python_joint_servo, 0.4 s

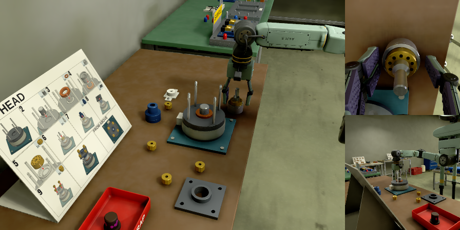R joints 99 99 -85 110 -80 92 -79, 564 -317 46, 0 0 -100, -100 -2 0, 66. Torso joints 617. Base. Camera 451 714 643, 28 -79 -55, -95 -32 -1
arm.servo_j([1.729, 1.724, -1.477, 1.924, -1.395, 1.605, -1.381])
arm.gripper.move(0.066)
torso.move(0.617)
base.move(0.000, 0.000, 0.000)

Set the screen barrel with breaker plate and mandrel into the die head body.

arm.servo_j([1.727, 1.693, -1.523, 1.936, -1.441, 1.571, -1.374])
